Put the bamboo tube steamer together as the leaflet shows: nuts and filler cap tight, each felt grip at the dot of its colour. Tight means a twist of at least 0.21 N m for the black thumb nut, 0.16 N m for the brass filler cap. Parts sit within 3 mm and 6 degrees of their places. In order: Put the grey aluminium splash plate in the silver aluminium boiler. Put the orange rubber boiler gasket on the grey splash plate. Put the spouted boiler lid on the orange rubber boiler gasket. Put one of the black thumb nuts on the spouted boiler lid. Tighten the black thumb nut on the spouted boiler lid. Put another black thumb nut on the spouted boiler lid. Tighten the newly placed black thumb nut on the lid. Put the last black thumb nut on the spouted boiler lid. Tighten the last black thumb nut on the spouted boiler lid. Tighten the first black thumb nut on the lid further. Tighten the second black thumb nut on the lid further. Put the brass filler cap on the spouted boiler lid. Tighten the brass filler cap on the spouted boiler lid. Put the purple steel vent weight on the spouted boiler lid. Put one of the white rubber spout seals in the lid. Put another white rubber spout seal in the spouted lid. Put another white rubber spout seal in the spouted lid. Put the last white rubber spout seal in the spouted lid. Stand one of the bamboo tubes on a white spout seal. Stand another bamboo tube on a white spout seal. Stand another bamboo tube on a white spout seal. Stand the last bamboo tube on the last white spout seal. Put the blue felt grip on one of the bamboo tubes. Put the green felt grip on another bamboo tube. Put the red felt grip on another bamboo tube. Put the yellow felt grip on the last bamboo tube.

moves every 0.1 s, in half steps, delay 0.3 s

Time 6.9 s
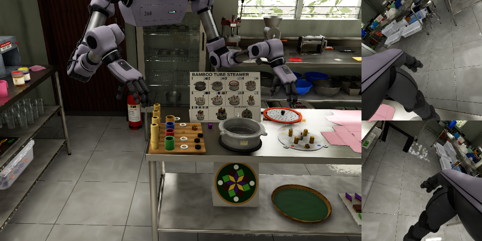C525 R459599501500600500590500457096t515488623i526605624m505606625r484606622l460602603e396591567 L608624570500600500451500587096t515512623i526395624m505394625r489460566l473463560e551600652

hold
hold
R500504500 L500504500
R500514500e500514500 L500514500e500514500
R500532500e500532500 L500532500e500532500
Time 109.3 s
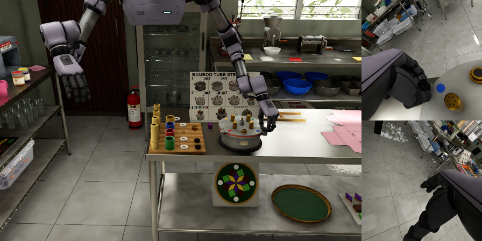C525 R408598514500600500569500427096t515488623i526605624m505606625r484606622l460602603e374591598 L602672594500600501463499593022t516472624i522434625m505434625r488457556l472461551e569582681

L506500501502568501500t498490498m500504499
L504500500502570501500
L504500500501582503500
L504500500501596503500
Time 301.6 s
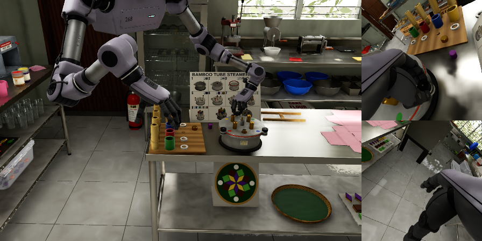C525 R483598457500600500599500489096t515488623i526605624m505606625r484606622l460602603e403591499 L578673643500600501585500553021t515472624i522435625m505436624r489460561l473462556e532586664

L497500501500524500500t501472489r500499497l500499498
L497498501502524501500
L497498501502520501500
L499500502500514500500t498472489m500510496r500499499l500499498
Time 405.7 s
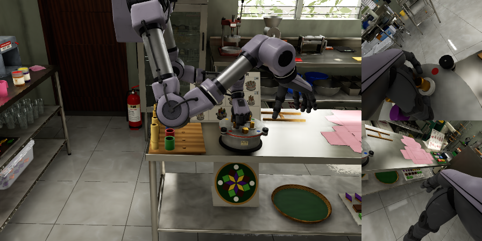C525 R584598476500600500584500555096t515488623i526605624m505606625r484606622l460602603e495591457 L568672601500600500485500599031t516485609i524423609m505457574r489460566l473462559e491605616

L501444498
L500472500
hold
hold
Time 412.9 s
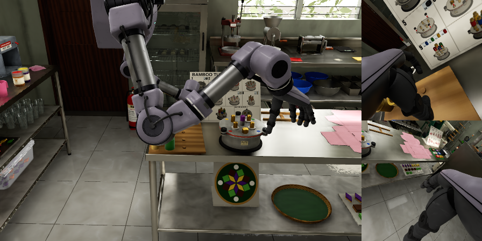C525 R573598452500600500583500555096t515488623i526605624m505606625r484606622l460602603e485591432 L510682653500600500515499401031t516485609i524423609m505456574r489460566l473462559e441598612

L444528588
L451524580
L462518564
L480510534
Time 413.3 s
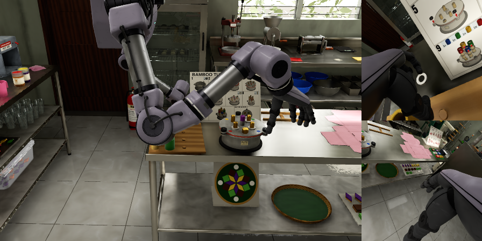C525 R573598452500600500583500555096t515488623i526605624m505606625r484606622l460602603e485591432 L498689672500600499515499401031t516485609i524423609m505456574r489460566l473462559e438593624

hold
hold
hold
L501518498
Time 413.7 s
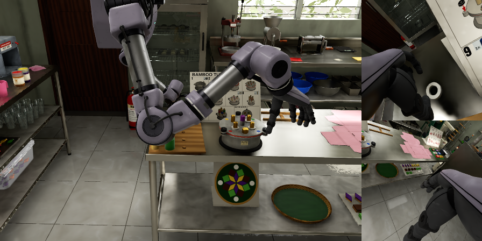C525 R573598452500600500583500555096t515488623i526605624m505606625r484606622l460602603e485591432 L492691681500600500515499401031t516485609i524423609m505456574r489460566l473462559e439591628

L501536498
L503542495
L502536496502500501500
L501532498
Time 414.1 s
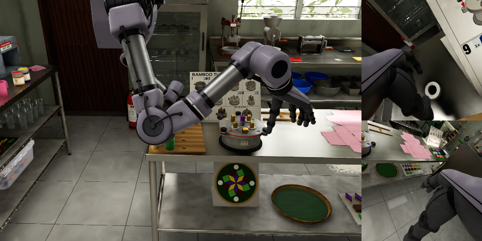C525 R573598452500600500583500555096t515488623i526605624m505606625r484606622l460602603e485591432 L492695680500600500515500401031t516485609i524423609m505456574r489460566l473462559e442593626

L500526500
L500514500
hold
hold
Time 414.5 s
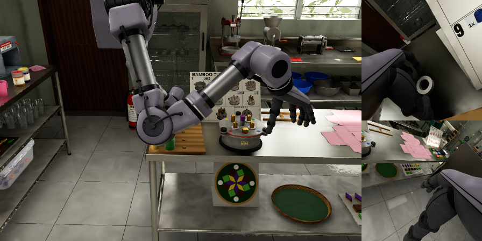C525 R573598452500600500583500555096t515488623i526605624m505606625r484606622l460602603e485591432 L493701680500600500515500401031t516485609i524423609m505456574r489460566l473462559e447596623

L497504501t500498500i500502500
L496504503t500495500i500505500
L496504503
Lt500496500i500505500
Lt500495500i500504500
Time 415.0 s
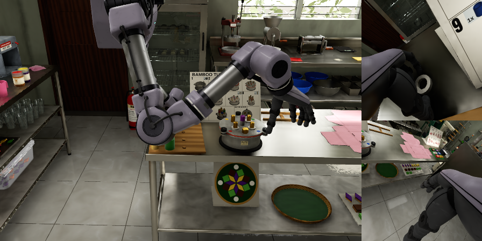C525 R573598452500600500583500555096t515488623i526605624m505606625r484606622l460602603e485591432 L493702680500600500515500401030t516485608i524423609m505456574r489460566l473462559e449597622

L499504497i500504500
Li500504501
Lt500501500i500501500
Lt500498500i500503499m500500497r500500498l500500498
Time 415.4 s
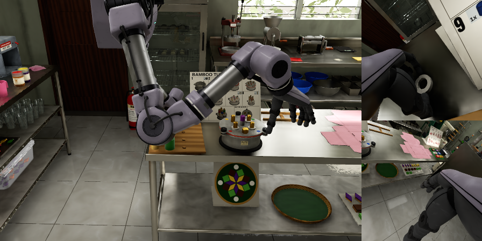C525 R573598452500600500583500555096t515488623i526605624m505606625r484606622l460602603e485591432 L492702681500600500515500401022t516479608i523429609m505456574r489460566l473462559e449597622

L501502498r500500497
L501502498t500496500i500504500m500500497l500500497
L501500498m500500497r500500497
L501488498
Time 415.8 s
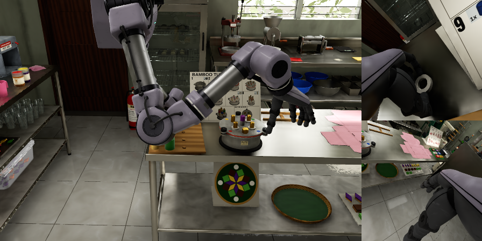C525 R573598452500600500583500555096t515488623i526605624m505606625r484606622l460602603e485591432 L492703681500600500515500401021t516479608i523430609m505456573r489459565l473462558e449597622

L502472496t501496500i500504499m500500497r500500497l500500498
L501452498
L505442496t501495499i500505498m500500497r500499497l500500498
L518428487
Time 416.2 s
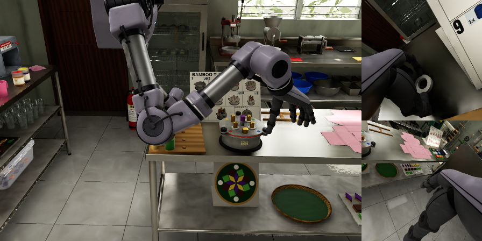C525 R573598452500600500583500555096t515488623i526605624m505606625r484606622l460602603e485591432 L493700680500600500515500401020t515479608i523431610m505456569r489459561l473462556e446596623

L531420476
L549424458m500499498r500499499l500499499
L561438444
L577452435
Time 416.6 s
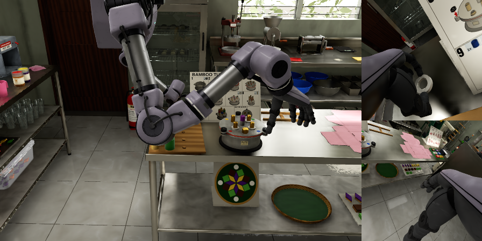C525 R573598452500600500583500555096t515488623i526605624m505606625r484606622l460602603e485591432 L496685677500600501515501401020t515478609i523431609m505456566r488459558l473462554e437590628

L586462435
L591472435l500499499
L591476435
L591478435499502502500
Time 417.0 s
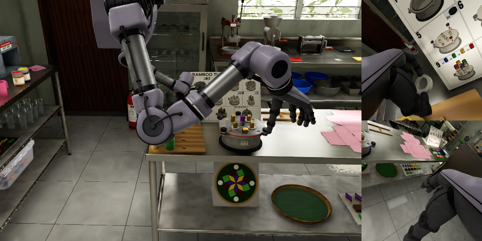C525 R573598452500600500583500555096t515488623i526605624m505606625r484606622l460602603e485591432 L508675667500600501515501401020t515478608i523431609m505455564r488458558l473461553e438592626

L593478431499506502500
L590478432500514500500
L586476430500520500500
L586476430498524499500
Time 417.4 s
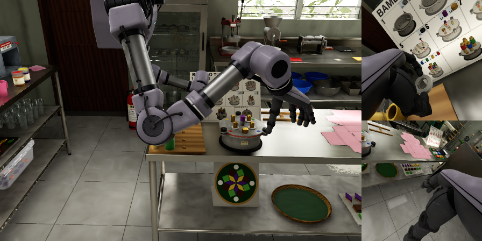C525 R573598452500600500583500555096t515488623i526605624m505606625r484606622l460602603e485591432 L528670653499600500514500401020t515478608i523431609m505455564r488458558l472460552e451600615

L589478429498524499500
L585482434501524498500
L580486434501524498500
L572496441500520500500
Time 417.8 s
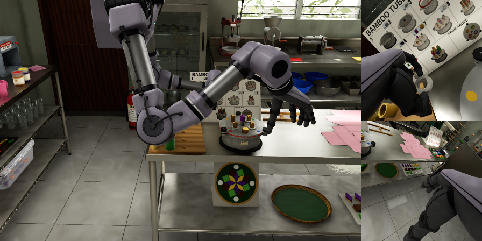C525 R573598452500600500583500555096t515488623i526605624m505606625r484606622l460602603e485591432 L546665639499600500499500400020t515478608i523431609m505455564r488458558l472460552e464605602

L562508451498516499500
L541524470498510499500
L517534484
L503526495500502500500
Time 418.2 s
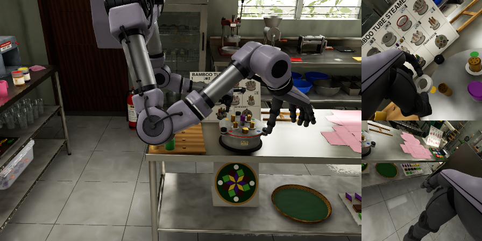C525 R573598452500600500583500555096t515488623i526605624m505606625r484606622l460602603e485591432 L562663626499600500484500401020t515478608i523431609m505455564r488458558l472460552e476605590

hold
L500500500
hold
hold
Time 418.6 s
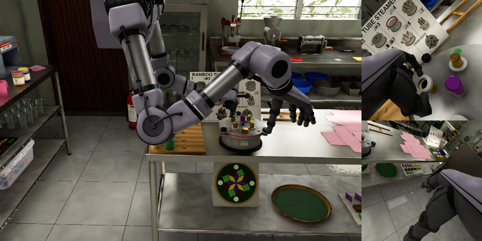C525 R573598452500600500583500555096t515488623i526605624m505606625r484606622l460602603e485591432 L566668622499600500480500402020t515478608i523431609m505455564r488458558l472460552e482605587

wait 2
L502500501
L503502499
L503506499
L501510498
L500510500
L500510500
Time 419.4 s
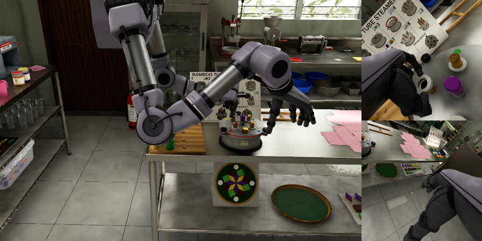C525 R573598452500600500583500555096t515488623i526605624m505606625r484606622l460602603e485591432 L567669622499600500480500402020t515478608i523431609m505455564r488458558l472460552e482605587

L500510500
L500510500
L499510502
L499510502
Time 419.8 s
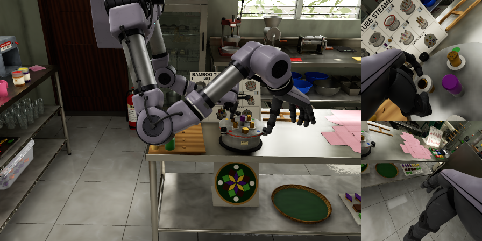C525 R573598452500600500583500555096t515488623i526605624m505606625r484606622l460602603e485591432 L567671622499600500480500402020t515478608i523431609m505455564r488458558l472460552e483604587

L500510500
L500510500
L501508498
L500506500
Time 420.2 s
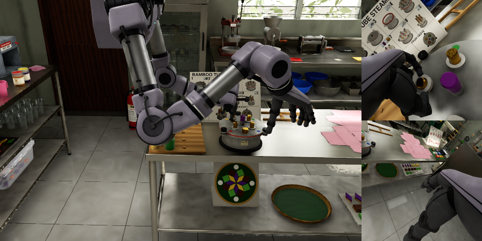C525 R573598452500600500583500555096t515488623i526605624m505606625r484606622l460602603e485591432 L566673622499600500480500402020t515478608i523431609m505455564r488458558l472460552e483604587

hold
L500502500
hold
hold
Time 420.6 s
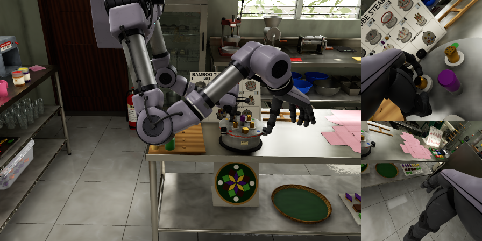C525 R573598452500600500583500555096t515488623i526605624m505606625r484606622l460602603e485591432 L566674622499600500480500402020t515478608i523431609m505455564r488458558l472460552e483604587

Lt501498499i500502499
Lt499500500i500501500
L502498501t500501500i500499500
hold
Lt500502500i500499500
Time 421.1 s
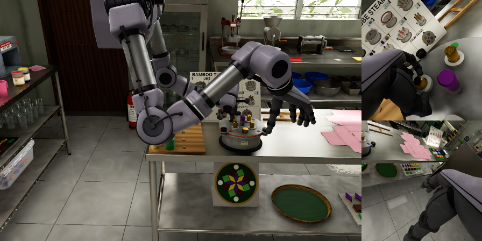C525 R573598452500600500583500555096t515488623i526605624m505606625r484606622l460602603e485591432 L566674622499600500480500402020t515478608i523430609m505455564r488458558l472460552e483604587

L500500500i500499500
Lt500506501i500495500m500500501
Li501494500m500501505r500501504l500501504
Lt501503500m500501507r500502506
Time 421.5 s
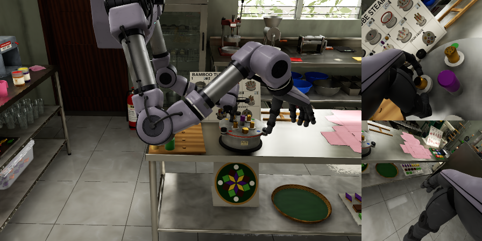C525 R573598452500600500583500555096t515488623i526605624m505606625r484606622l460602603e485591432 L567674622499600500480500402023t515480609i523429610m505455564r488458558l472460552e484604587

Li500497500m500501507r500502506l500501505
Lm500500505r500501504l500501504
L501498498r500500503
L503490499m500500502
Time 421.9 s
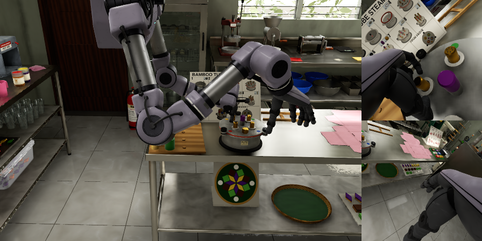C525 R573598452500600500583500555096t515488623i526605624m505606625r484606622l460602603e485591432 L567674622499600500480500402030t515485609i524423610m505456570r489459562l473461555e484604587

L503474499r500500501l500500501
L500460500
L496450503
L496444503
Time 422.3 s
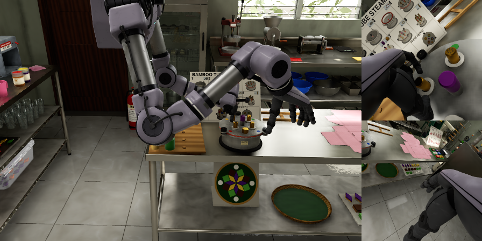C525 R573598452500600500583500555096t515488623i526605624m505606625r484606622l460602603e485591432 L567672622500600500480500402030t516485609i524422610m505457574r489460566l473462559e483604587

L499434502
L500444500
L500472500
hold
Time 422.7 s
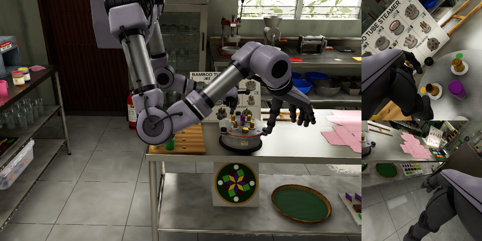C525 R573598452500600500583500555096t515488623i526605624m505606625r484606622l460602603e485591432 L566660623500600500480500402030t516485609i524422610m505457574r489460566l473462559e480605587

hold
hold
hold
hold
hold
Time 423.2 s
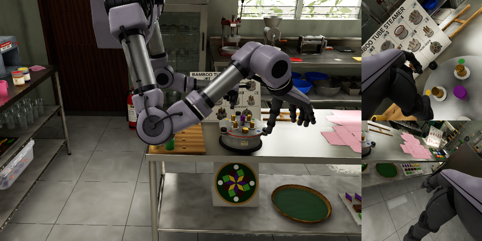C525 R573598452500600500583500555096t515488623i526605624m505606625r484606622l460602603e485591432 L566656623499600500480500402030t516485609i524422610m505457574r489460566l473462559e480605587

hold
L499500502i500499502m500500501
Lt500504507i500493509m500499512
Lt499513514i501483515m500490532
Lt499523513i502478512m500462546
Lt500523507i501483506m500441538
Lm500455520
Li500496499m500474502
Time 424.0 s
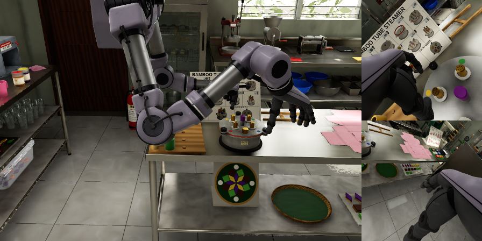C525 R573598452500600500583500555096t515488623i526605624m505606625r484606622l460602603e485591432 L566656623499600500480500402039t515489616i524414620m505456588r489460566l473462559e480605587

Lm500488499
Lm500492499
hold
B500499503
